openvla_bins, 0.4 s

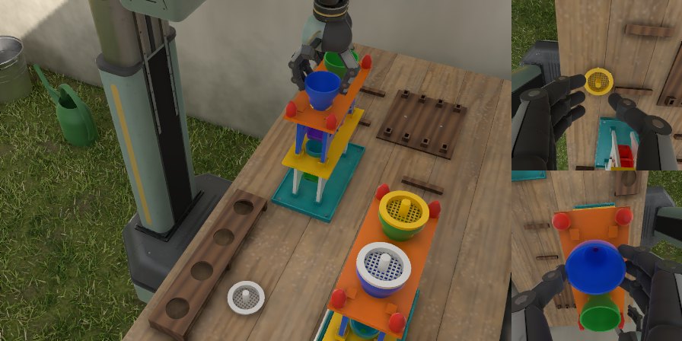R 133 -178 1017, 1 69 72, -90 -31 31, 67, tips 0 -44 145, 23 34 146, 0 41 147, -23 33 147. L 204 -308 1392, 0 68 73, 90 32 -31, 29, tips 0 24 145, 23 -22 147, 0 -22 147, -23 -22 146. Base. Camera 943, -1 -69 -72

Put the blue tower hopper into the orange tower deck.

128 133 133 128 128 128 107 128 128 128 128 128 128 128 128 128 128 128 128 128 128 128 128 128 128 58 128 128 128 128 128 128 128 128 128 128 128 128 128 128 128
